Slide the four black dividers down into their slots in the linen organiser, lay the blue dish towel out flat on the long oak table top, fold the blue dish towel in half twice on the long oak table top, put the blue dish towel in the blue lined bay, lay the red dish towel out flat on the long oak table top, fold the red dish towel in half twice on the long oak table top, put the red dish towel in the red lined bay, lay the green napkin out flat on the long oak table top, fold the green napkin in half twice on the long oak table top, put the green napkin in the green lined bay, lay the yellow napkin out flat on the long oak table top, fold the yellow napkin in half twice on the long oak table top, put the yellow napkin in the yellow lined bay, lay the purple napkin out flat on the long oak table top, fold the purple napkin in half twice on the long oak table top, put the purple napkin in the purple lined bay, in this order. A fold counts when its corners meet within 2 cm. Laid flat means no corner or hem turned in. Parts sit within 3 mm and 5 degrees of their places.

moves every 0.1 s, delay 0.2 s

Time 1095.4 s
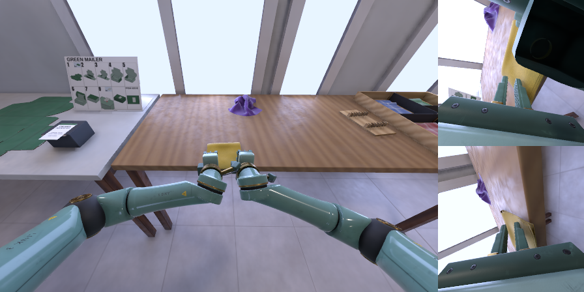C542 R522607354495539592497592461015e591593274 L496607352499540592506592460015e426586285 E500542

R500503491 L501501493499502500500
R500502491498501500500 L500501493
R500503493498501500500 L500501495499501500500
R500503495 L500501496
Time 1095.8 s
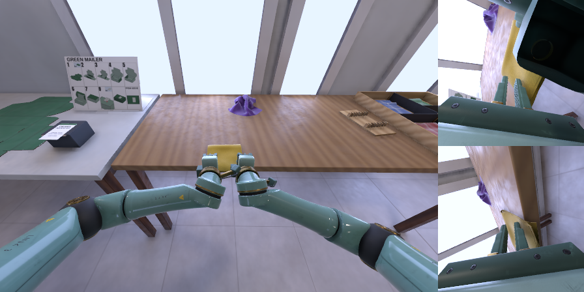C542 R522607351497539592496592461015e590595272 L496607350501540592505592460015e424586284 E500542

hold
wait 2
R500502499 L501500499
R500500499 L501498499
R500497498 L500495499
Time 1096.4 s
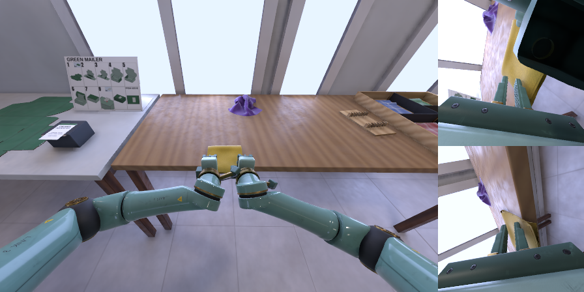C542 R522607349497539592495592461015e590596271 L496607349502540592505591460015e424587284 E500542

R500494498 L500493498e498495503
R500492498 L500492498e498495503
R500492498 L499492498
R500494498 L499494499
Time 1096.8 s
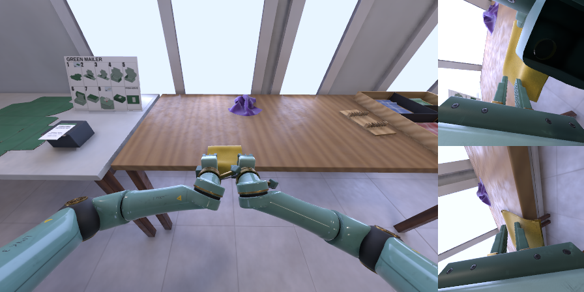C542 R522606349497540592496592460016e590596271 L496605348502541591505591459016e424586284 E500542

R500496499 L499496499
hold
L500499500
hold
